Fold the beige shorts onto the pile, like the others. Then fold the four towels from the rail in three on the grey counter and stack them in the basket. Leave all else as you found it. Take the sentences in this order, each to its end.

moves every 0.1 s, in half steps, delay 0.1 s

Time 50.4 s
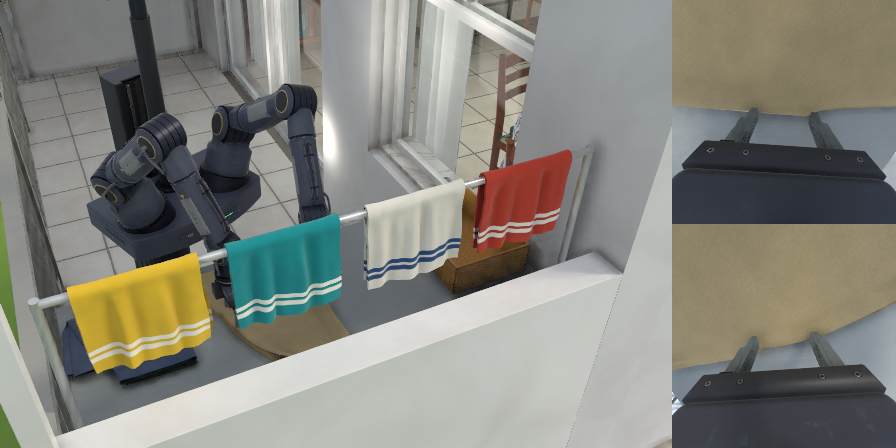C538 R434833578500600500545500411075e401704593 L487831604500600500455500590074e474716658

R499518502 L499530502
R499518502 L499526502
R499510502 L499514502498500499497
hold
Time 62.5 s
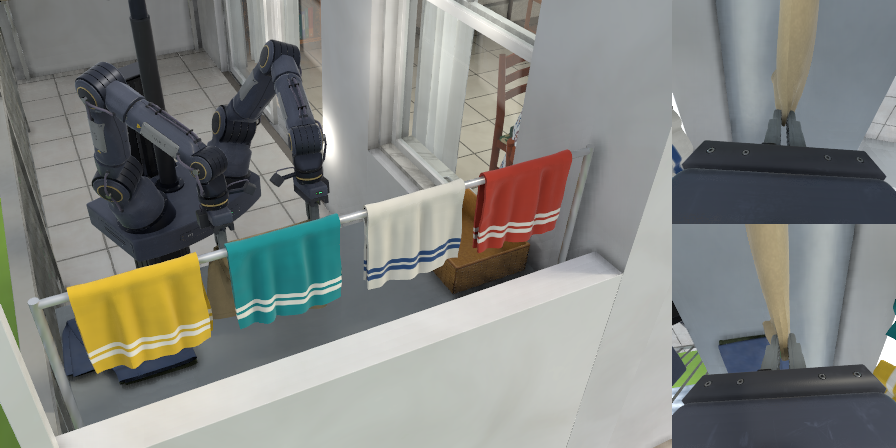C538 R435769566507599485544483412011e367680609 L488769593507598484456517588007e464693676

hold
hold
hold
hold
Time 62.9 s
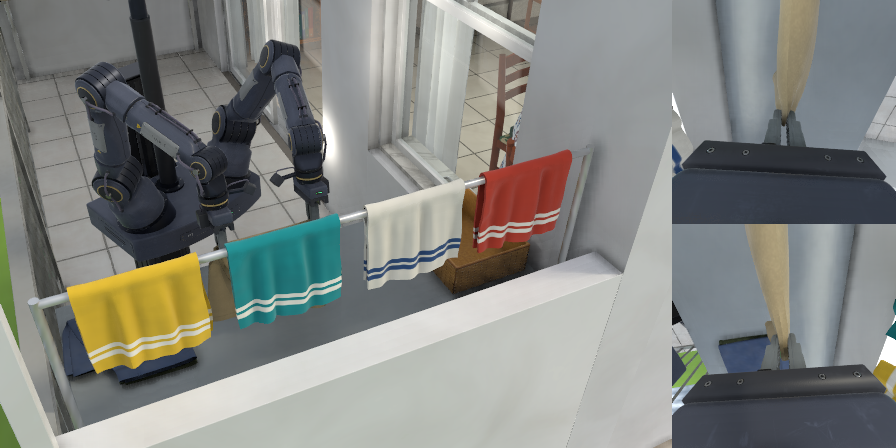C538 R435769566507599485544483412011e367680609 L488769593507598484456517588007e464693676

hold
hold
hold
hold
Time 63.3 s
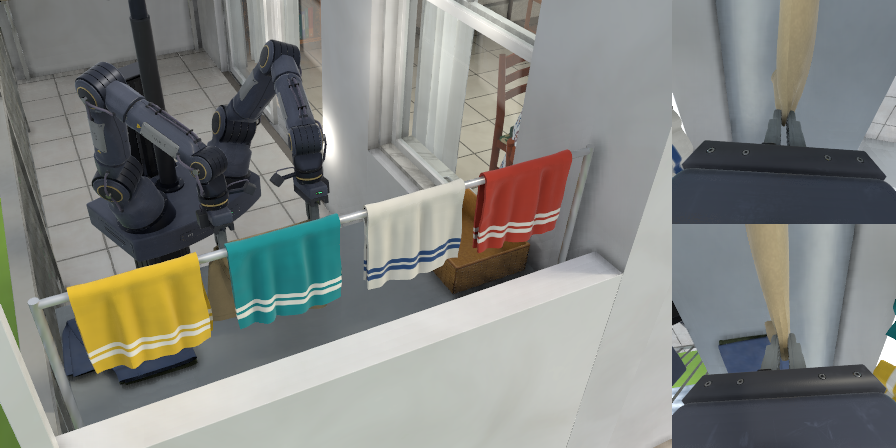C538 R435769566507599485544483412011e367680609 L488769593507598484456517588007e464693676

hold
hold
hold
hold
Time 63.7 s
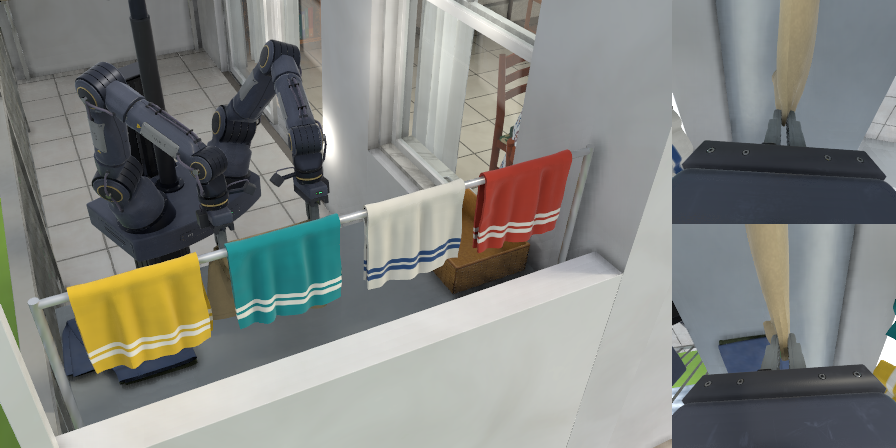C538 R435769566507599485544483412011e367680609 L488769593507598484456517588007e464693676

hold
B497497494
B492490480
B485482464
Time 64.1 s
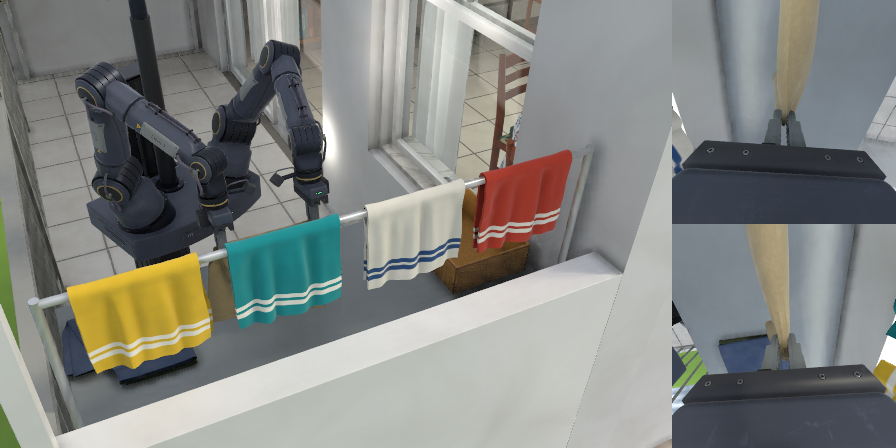C538 R433769565507599485543483411011e363680609 L487769592507599484457517589007e461693674

B478476449
L494498499 B473472439
B471470435
B471469435
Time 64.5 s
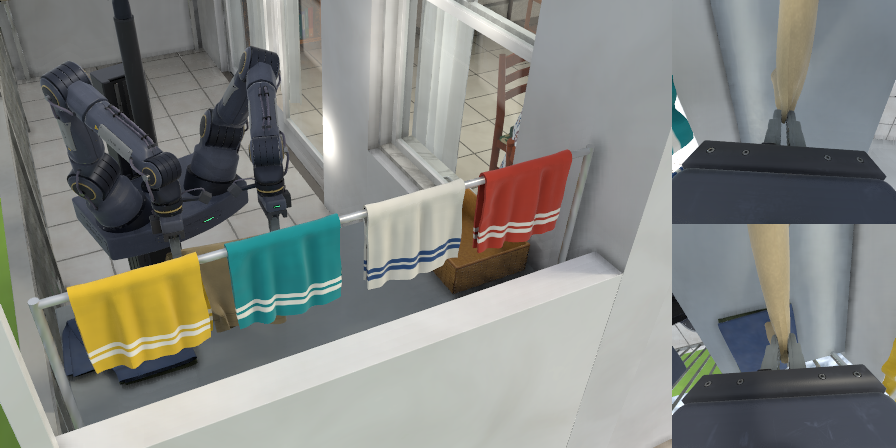C538 R398769557504599484528483406011e334680613 L455769575504598483472517594007e442693659

B474472441
B479477451
B486485466
B493492483
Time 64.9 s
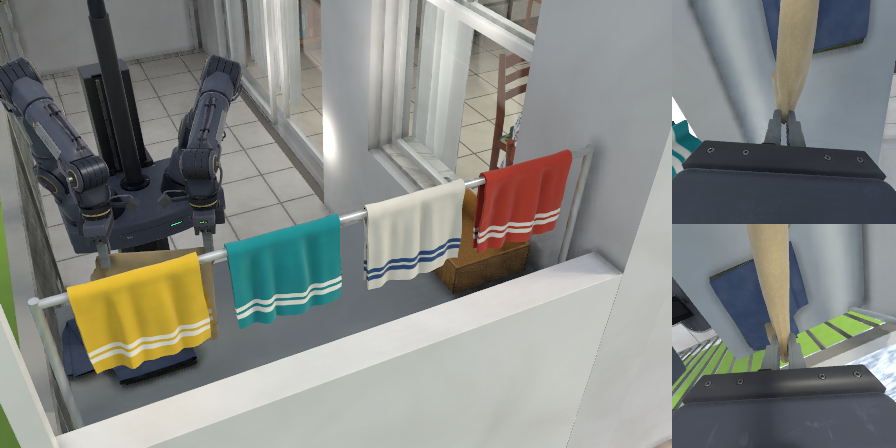C538 R362769555502599483512483402011e311680619 L421769563502599483488517598007e425693649

hold
hold
hold
hold
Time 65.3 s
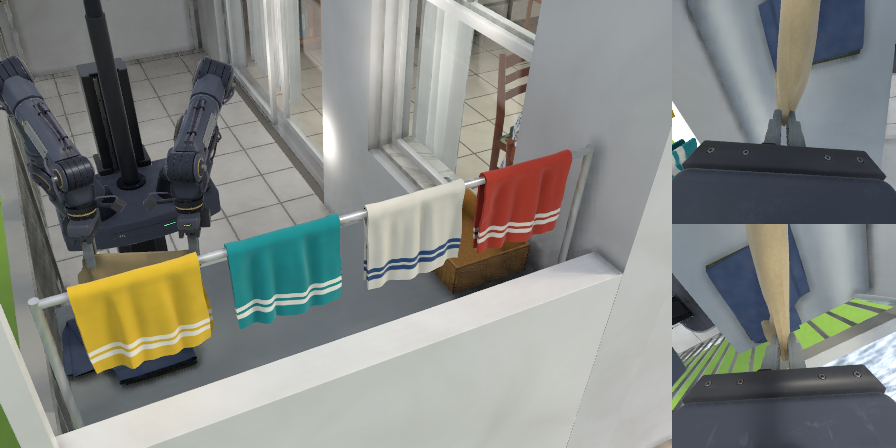C538 R359769555501599483511483402010e310680619 L419769562501599483489517598007e424693649

hold
hold
hold
R498500491500498500500 L497500497498498499500
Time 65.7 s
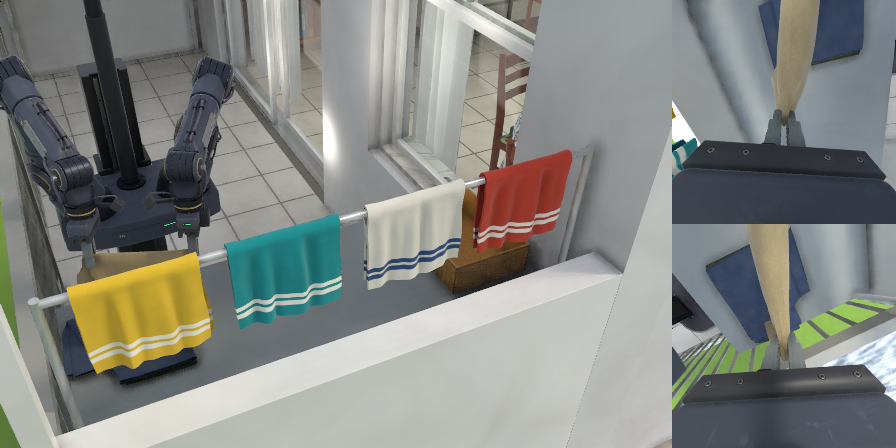C538 R359769555502599483511483402010e310680619 L418769562501598483490517598007e424693649

R497500481498496499500 L494500490498496499500
R496500474498494499500 L493500486498494499500
R495500470498492499500 L493498486498492499500
R496500468498492499500 L492500483498492499500
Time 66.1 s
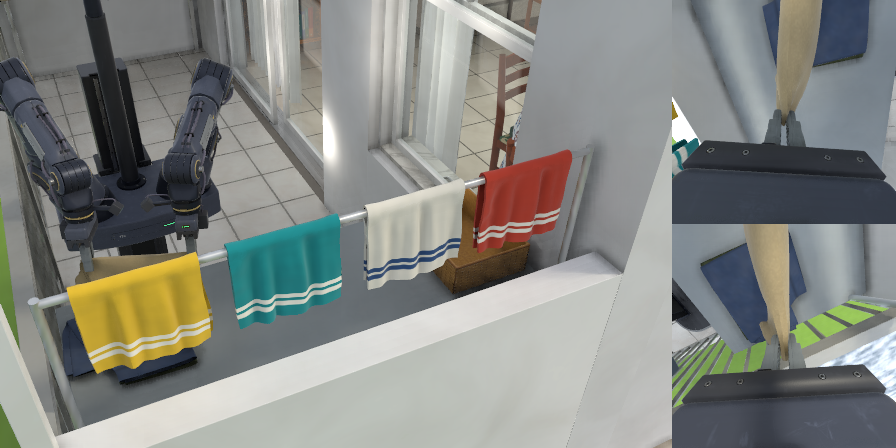C538 R358769551502598482514482403011e311681618 L417769560502598482487518597007e423694647

R496500466496492499500 L490500481498492499500
R495500464496490499500 L489500480498492499500
R496500462498490499500 L489500480496490499500
R496500460498490499500 L490500481496490499500
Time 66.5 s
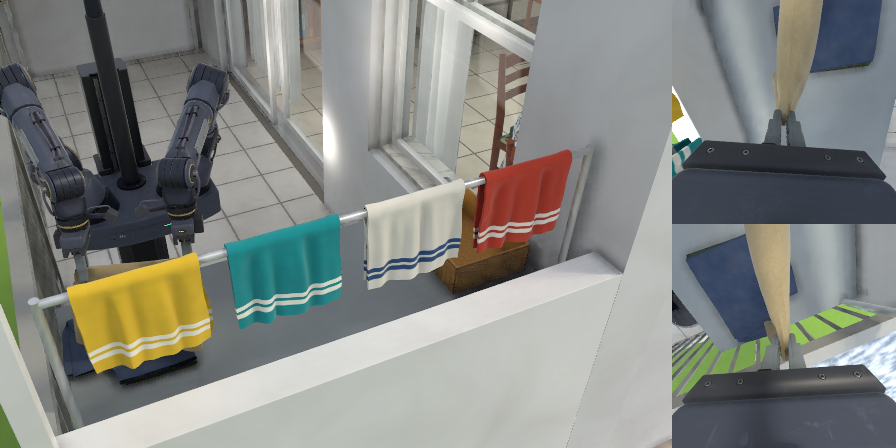C538 R358770542504598481521481404010e313683612 L415770555504598481480519596007e420696643

R496500460497492497500 L491500479496490499500
R494500459497492497500 L489502479498490499500
R494500459496490499500 L489500479496490499500
R496502460496490499500 L489500479496490499500
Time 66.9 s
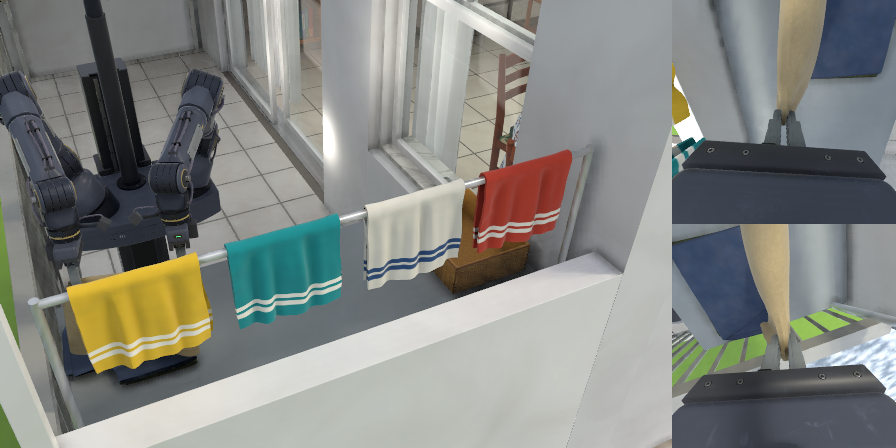C538 R357770534506598480526479406010e314686608 L414771550506598479473521594007e418698640

R496500460496490499500 L491500479496490499500
R496500462498490499500 L491502479498490499500
R496500462498490499500 L491500479498490499500
R496500462496490499500 L490500481498492499500
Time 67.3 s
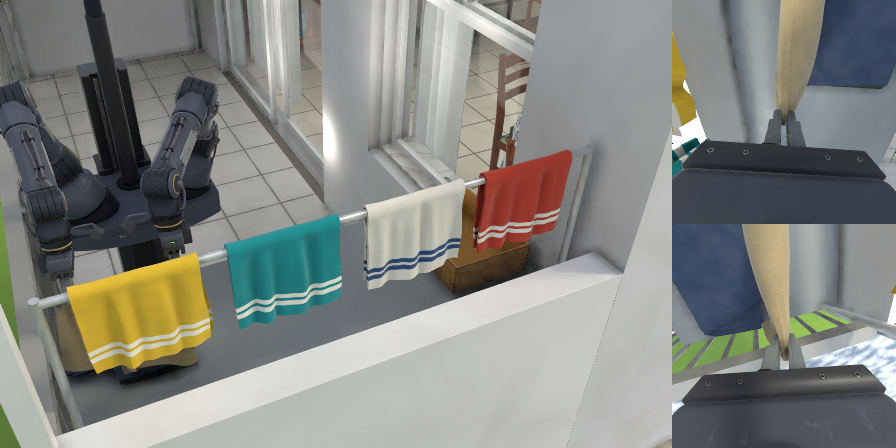C538 R356771524508597479534477409010e315690601 L411771544508597478466523591007e414701634

R495500464496492499500 L490500483496492499500
R496500468498492499500 L491500485496492499500
R497500470498492499500 L493500486498492499500
R498500475498494499500 L495500486498492499500
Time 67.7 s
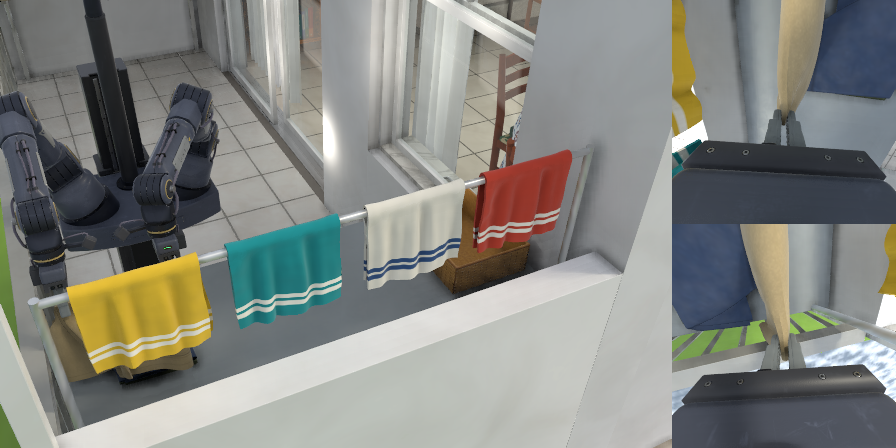C538 R355772516510597478540476412010e316693598 L409772541510597477461525589007e411703632

R497498479498496499500 L495498488498494499500
R497498489498496499500 L497498495498496499500
hold
hold
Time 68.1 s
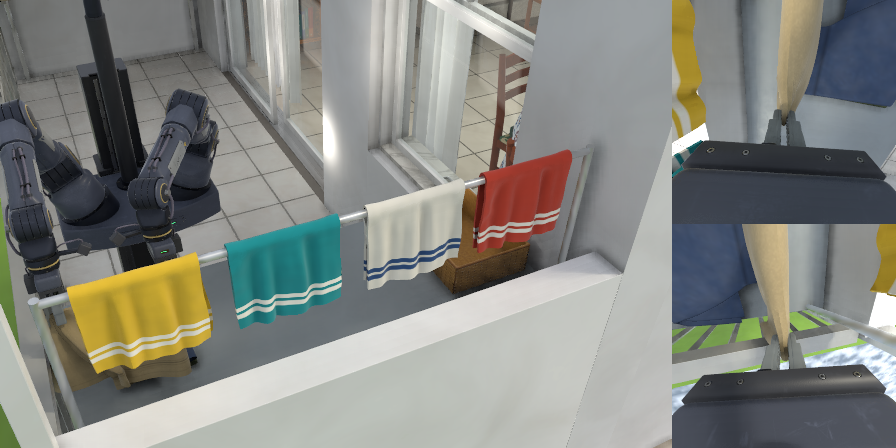C538 R354772511511597477543474414010e316695594 L408772538511597477457526586007e409706630

hold
hold
hold
R501496504
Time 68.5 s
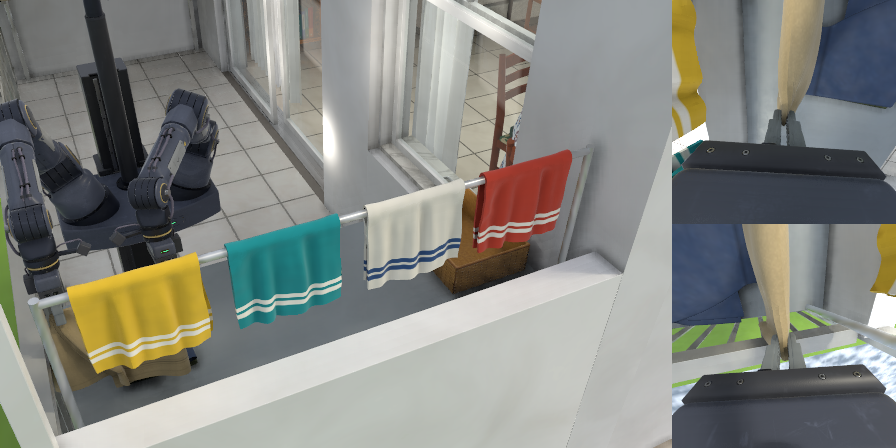C538 R354772511511597477543474414010e316695594 L408772538511597476457526586007e409706630

R503494505 L503498505
hold
hold
hold
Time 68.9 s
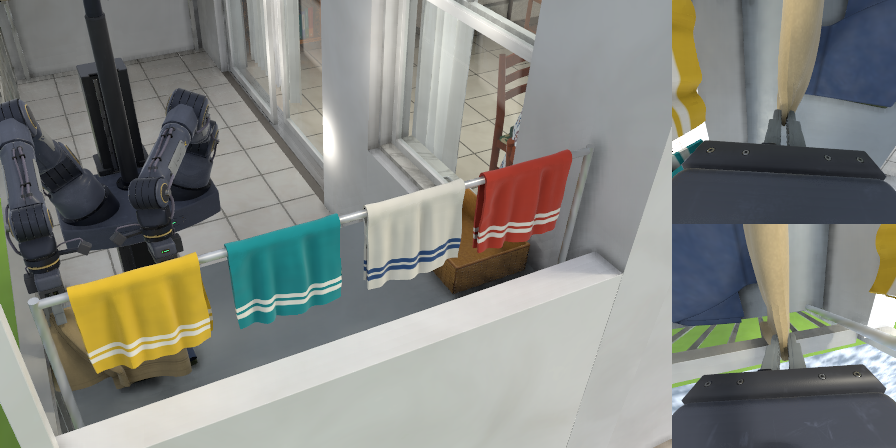C538 R355772511511597477543474414010e316695595 L409772538511597476457526586007e410705630

hold
hold
hold
hold
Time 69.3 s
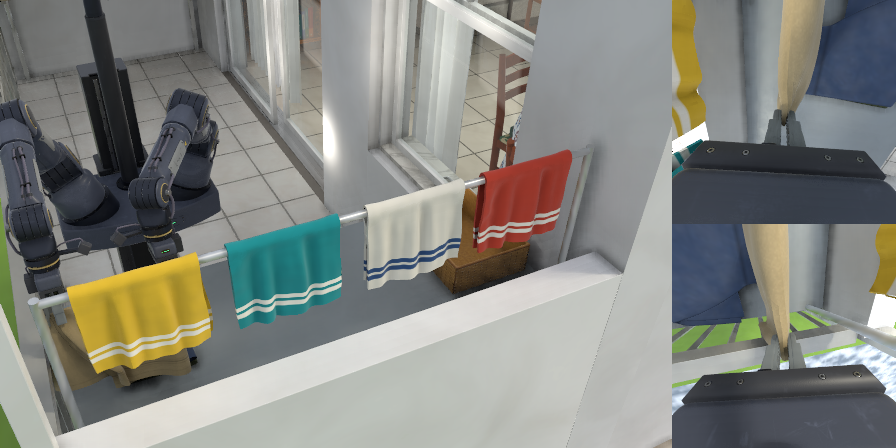C538 R355772511511597477543474414010e316695595 L409772538511597476457526586007e410705630

hold
hold
hold
hold
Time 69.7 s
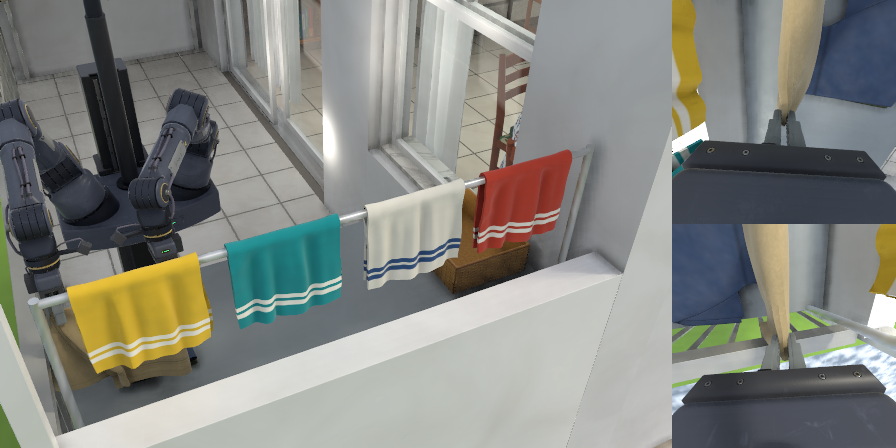C538 R355772511511597477543474414010e316695595 L409772538511597476457526586007e410705630

Le485500496
Le472498497
Le468498498
Le468498496
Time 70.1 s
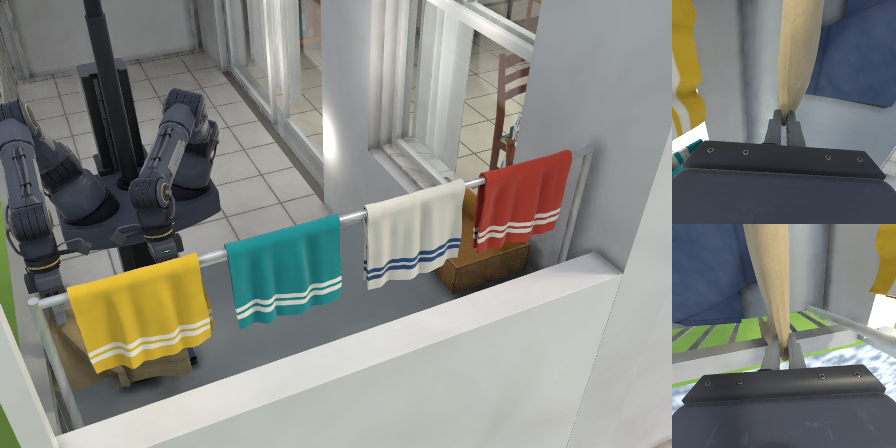C538 R355772511511597477543474414010e316695595 L408772538511597477457526586007e405704630

Le468500496
R499498504 Le470502496
R496502509 L497500510
R494504517498502499500 L494504517499500498500
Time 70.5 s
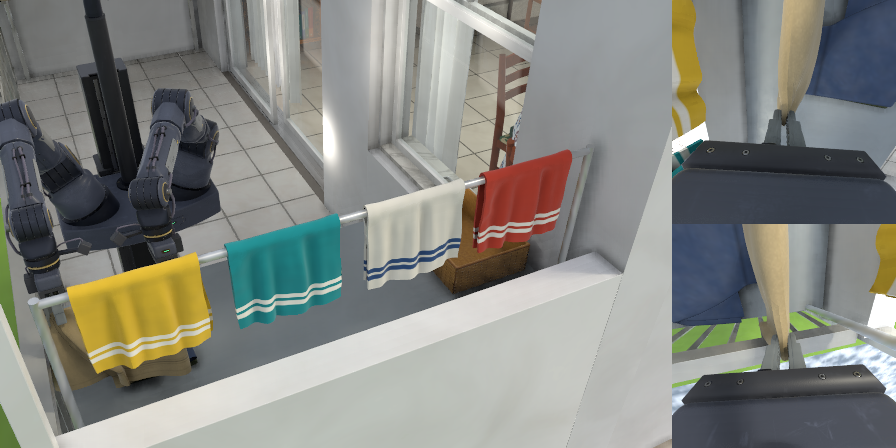C538 R354772512511597477543474414010e316695595 L408772538511597476457526586007e399703630

R492506523497502497500 L490506522497500497500
R490508524497500497500 L490508524
R488510522496500499500 L490508524497500497500
R491510520496500499500 L490510522
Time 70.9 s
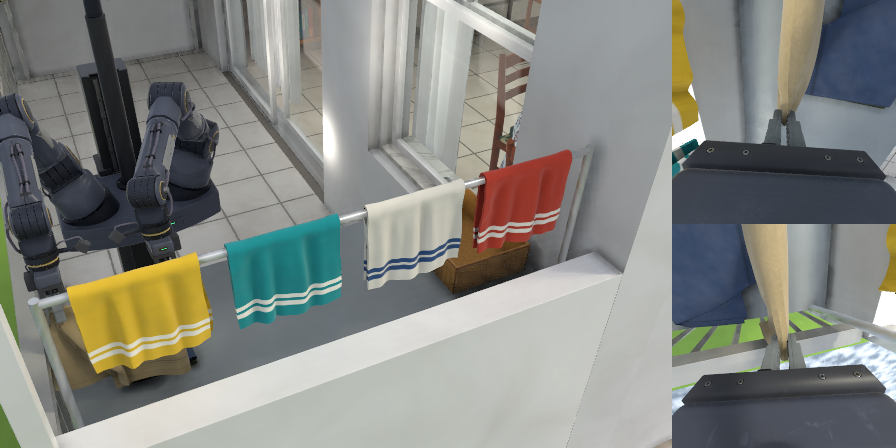C538 R352774516513596475542472414010e313692598 L406774542512596475458528586007e397699634

R492514523497500497500 L492514523496500499500
R492516523497500497500 L492518523496500499500
R492518525496500499500 L492518525494500498500
R493520525494500498500 L493520525495500497500
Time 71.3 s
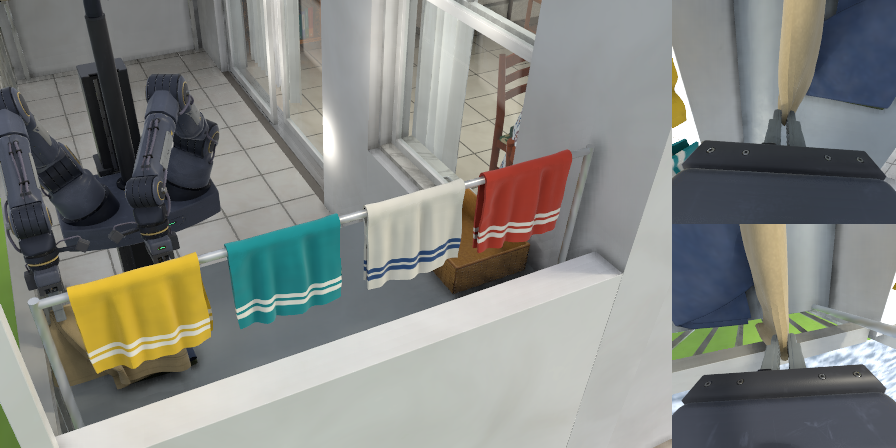C538 R350778519514595473542469414010e311690601 L404777546514595473458530586007e397697637

R494522523494500498500 L493522525495500497500
R492524523494500498500 L494524523
R492524525495500497500 L493524525496498499500
R493524527495500497500 L493524527495500497500
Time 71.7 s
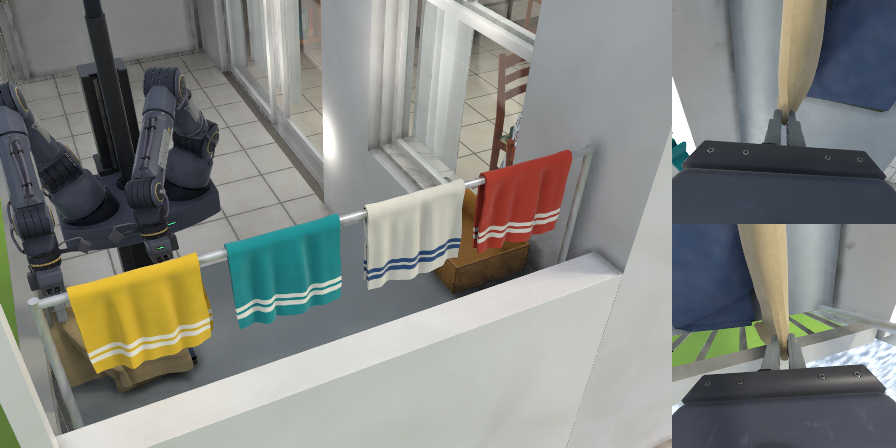C538 R349784524515594468541465416010e309688604 L403783551515594470459534584007e394694641

R493522527495500497500 L491524527493500496500
R493524527494500498500 L493524527492500498500e477492510
R493524527494500498500 L493524527494500498500e477494509
R492524529495500497500 L493524527495500497500e480496507
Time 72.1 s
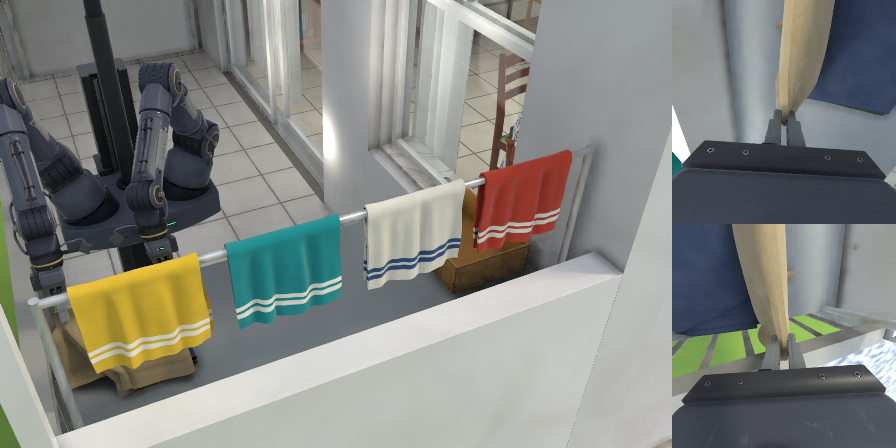C538 R347789530517592465540461417010e308687606 L401789556517592465459539583007e390692643

R492524529495500497500 L492526529493500496500
R492524529495500497500 L492526529493500496500
R492526529493500496500 L492524529493500496500
R492526529493500496500 L494524530495500497500
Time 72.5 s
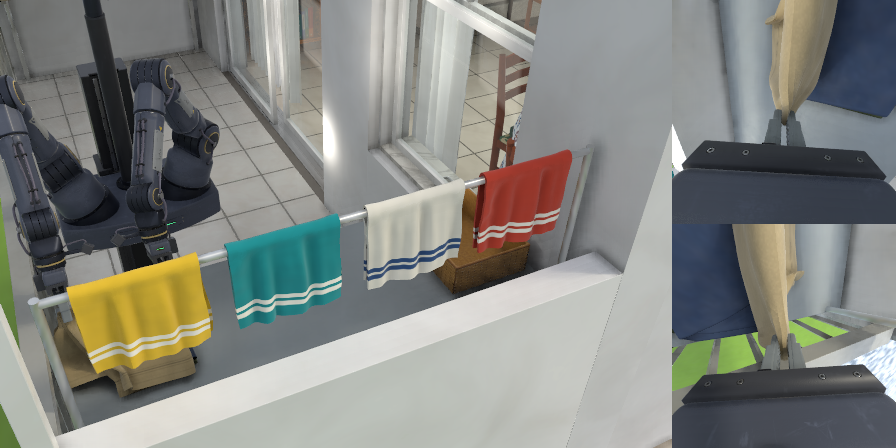C538 R345795535520590461539456419010e308686607 L399795562520590461461544581007e384691645

R494524530492500498500 L494526530495500497500
R492524529492500498500 L494526530493498496500
R492526529495500497500 L492524529493498496500
R492526529495500497500 L491524529493500496500
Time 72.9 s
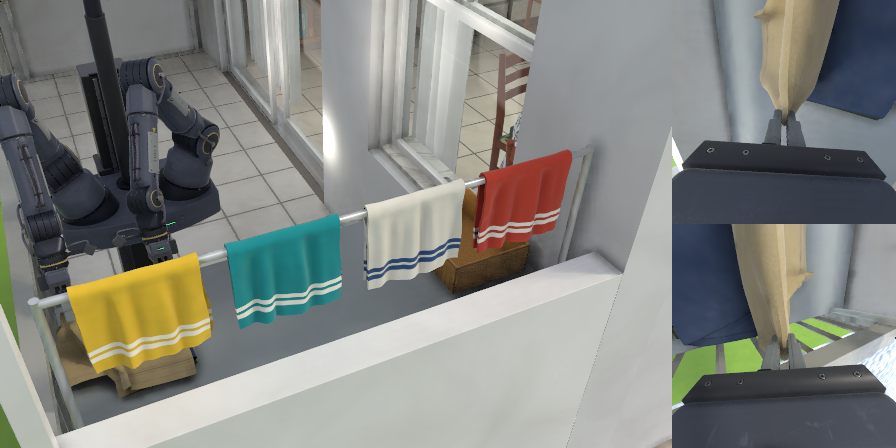C538 R343801541522587456538451422010e310686607 L397801568522587456461549578007e376692647

R492526529493500496500 L491526529493500496500
R492524529492500498500 L492526529493500496500
R492524529492500498500 L492526529492500498500
R492524529493500496500 L492524529492500498500
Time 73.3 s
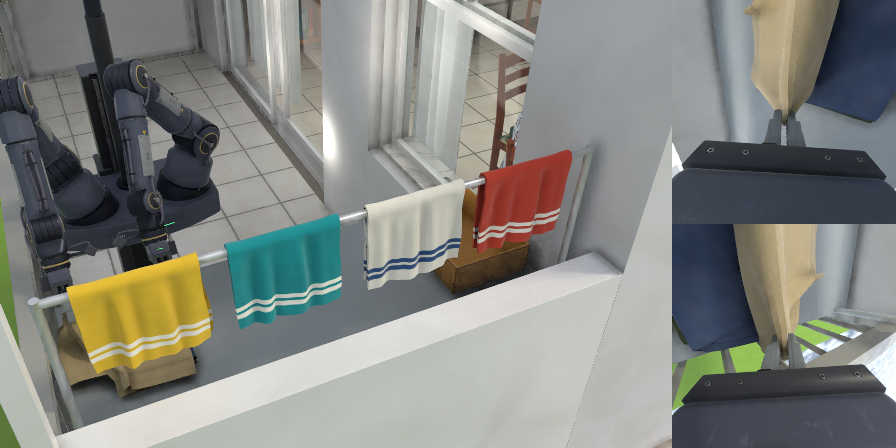C538 R341807547524584452537446424010e315687606 L395807573524584452463554576007e366695648

R492524529493500496500 L492524529493500496500
R493524527493500496500 L493524527493500496500
R493524525493500496500e528518480 L493522527493500496500
R492522525493500496500 L493522527493500496500
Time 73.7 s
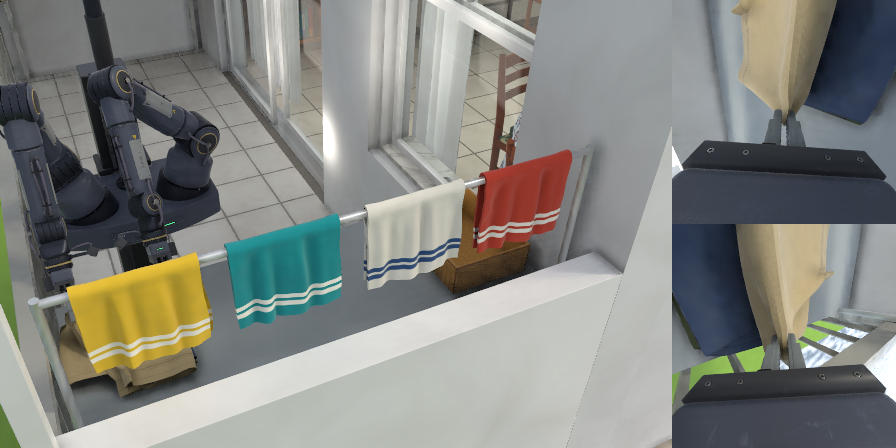C538 R339813552526581447535441427010e319690602 L393812579526581447464559573007e354701649

R493520527493500496500 L493522527493500496500
R493520527493500496500 L493520525493500496500
R493522525492500498500 L493520525493500496500
R493522525492500498500 L493520525493500496500
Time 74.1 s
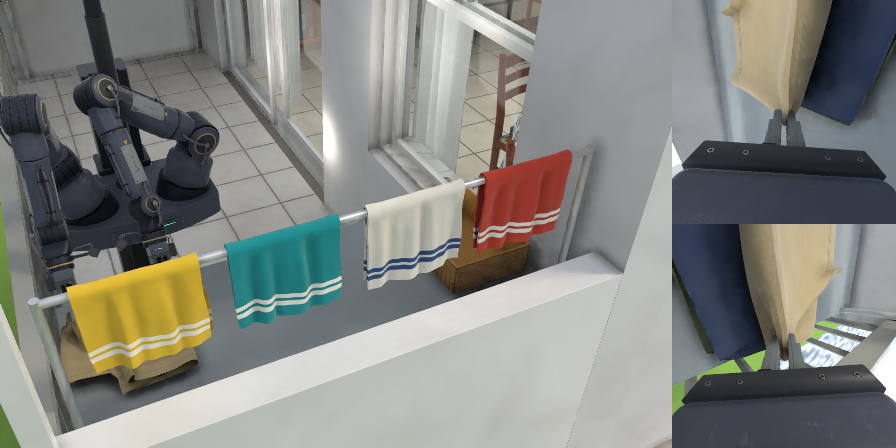C538 R338817557528577443534437430010e323694598 L391817583528578444466563570007e346707651

R494520523495500497500 L493520525493500496500
R492518523495500497500 L494518523493500496500
R492516523495500497500 L492518523494500498500
R494516521495500497500 L492516523494500498500
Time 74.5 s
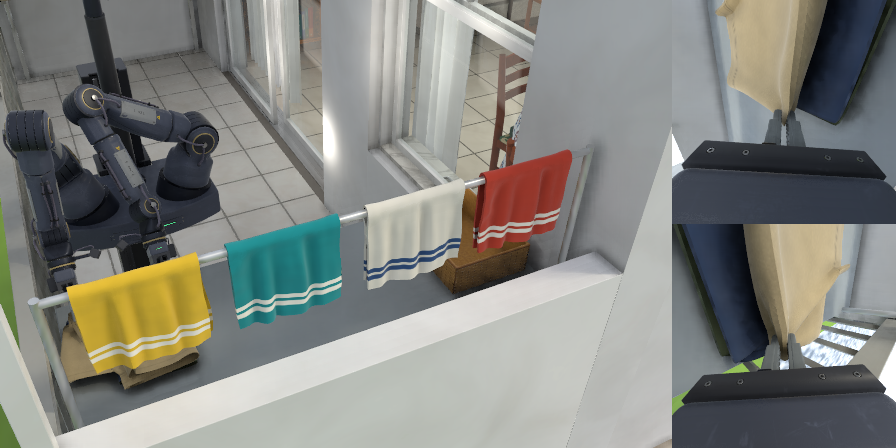C538 R336822561530574440532433433010e327701592 L390821588530574440468568566007e335716655

R494516521495500497500 L494516521495500497500
R494516521494500498500 L495514519497500497500
R495514519494500498500 L493514519496500499500
R495512517 L495512519496500499500
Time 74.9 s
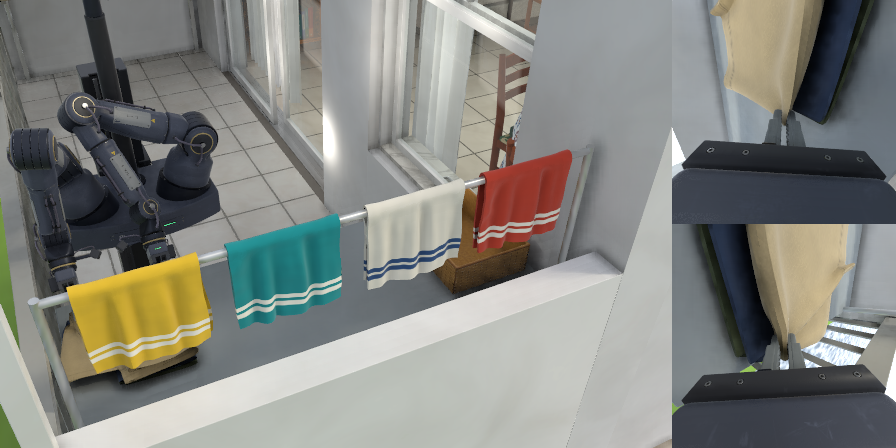C538 R334825565531571437531430436010e330709585 L388825592531571437469570564007e328724659

R497506512499500498500e509524488 L498508514
Re505510495 L498500506498500499500
R501500502
hold
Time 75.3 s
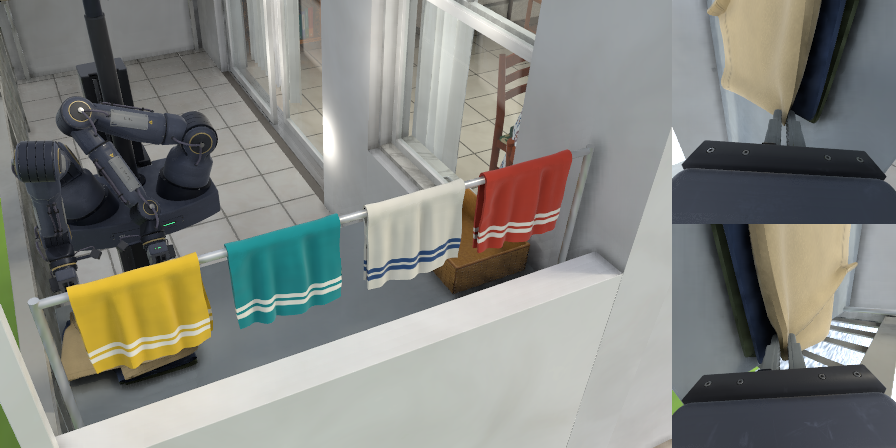C538 R334827567532569436530428437010e332714582 L387827594532570436470572563007e325728661

R499498502 L501500502
hold
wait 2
R501498504499498502500 L501498504500500500503
R499496504499498502514 L501496504500498500516
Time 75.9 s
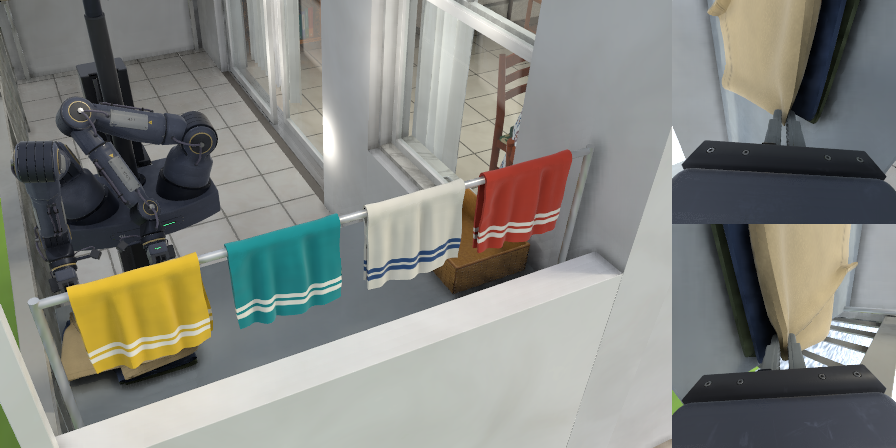C538 R334827567532570436530428437010e332714582 L387827594532570435470572563007e325728661

R499496504500500500512 L498496506
R498494506498500499522 L498496506500500500523
R498494506 L499498504500500500500
L499498504
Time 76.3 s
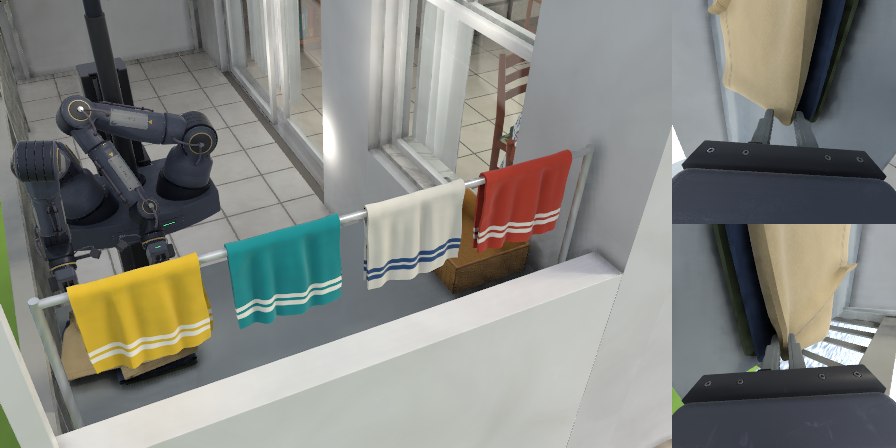C538 R333827568532569435531428438015e331713582 L387827595532570436469572563032e325727662

R499498504
L499498502
hold
hold
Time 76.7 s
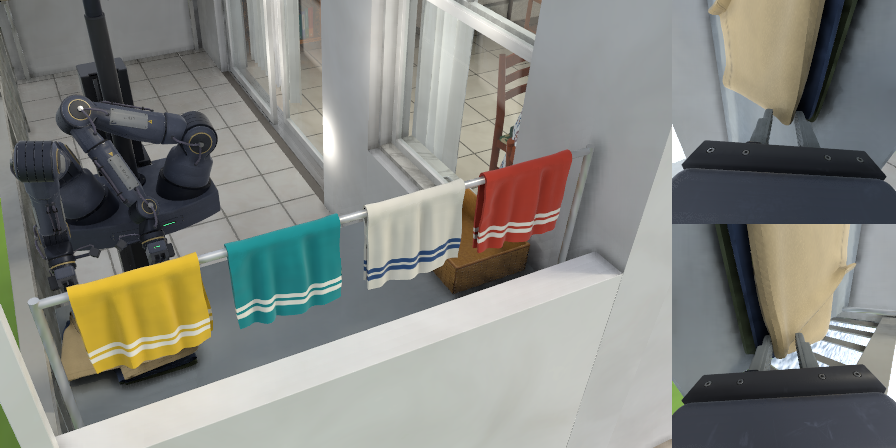C538 R333826568532569435531428438032e331714582 L387826595532570436469572562032e325727663

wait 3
Le508490492
Le514484487
R498494508501500502505 L499496510500500500505
R492486523503500503500 L494488523501500502500
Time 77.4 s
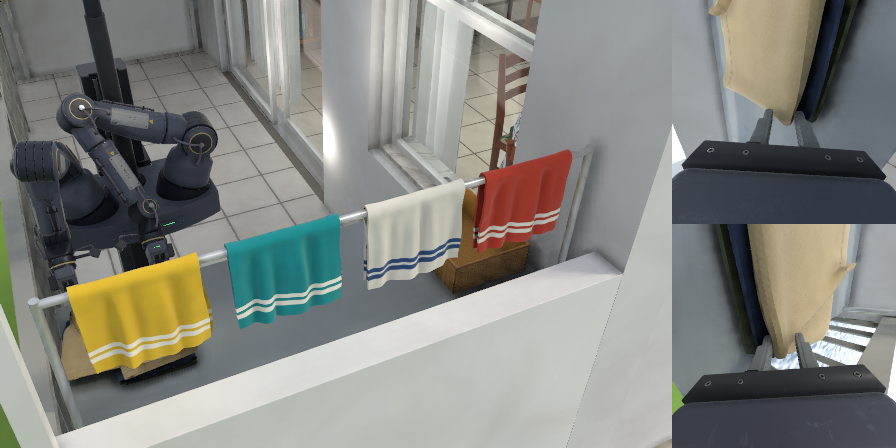C538 R333826568532569435531428438032e331713583 L387826595532570436469572563032e326725662

R490478530506500502507 L492480531503500503508
R494474523507500504500 L495476526505500503500
R499472512509500504500 L504472517507498506500
R504466507511500507500 L512468511510494511500
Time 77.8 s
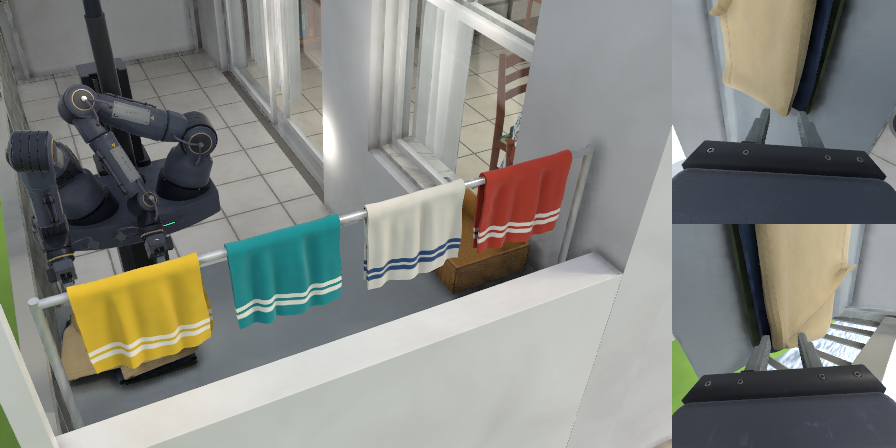C538 R331822573530573439533432435039e327704589 L385822600531572438467569565040e330716665

R509462504514500508495e474418582 L517466513511490515500
R514460504516500508500e468420593 L521464516512486518500
R516460502516500508492 L523464516513482520500
R517464505516500508500 L527466515511480521500
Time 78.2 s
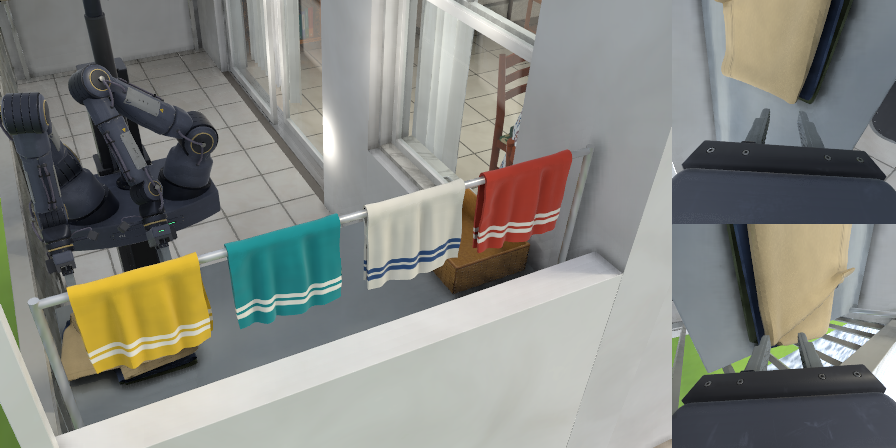C538 R333815573527580446536440429039e322690602 L388816602527579446456561567040e343702662

R518474503516500508497 L529468514509480521500
R521484499516500508500 L529472514508478519500
R524490496516500508496 L529476514506478516500
R525492492514500508500 L534476513506478516500
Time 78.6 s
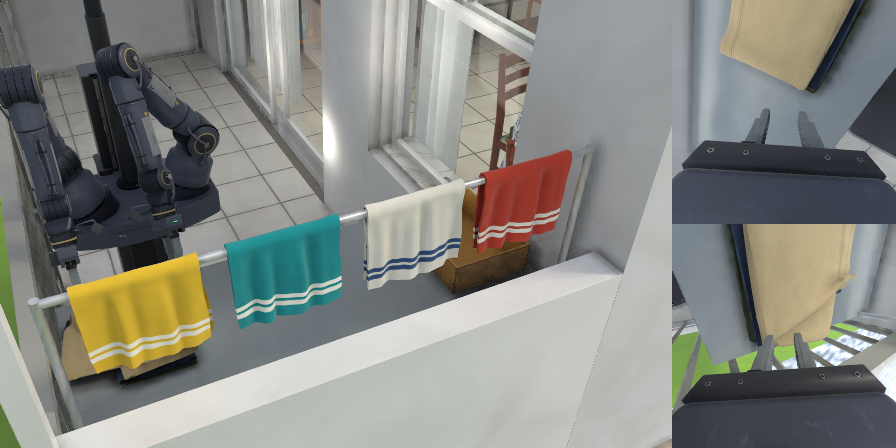C538 R338809573521588457539452421024e317682617 L395808605522587456436546561040e367687663

R528492489514500508496 L537476510506478516500
R533492484514500508500 L540478506504478516500
R536494480513500507496 L542478505505476514500
R537496477511500507500 L542480505505476514500
